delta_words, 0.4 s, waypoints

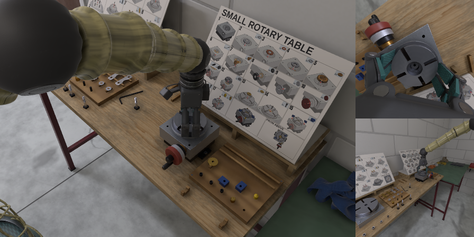R 37 690 667, -1 100 0, 0 0 100, 96. Base. Camera 1650, 0 71 70, 100 0 0

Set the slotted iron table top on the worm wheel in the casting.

R right 0 tipaway 0 close 10 B500500500
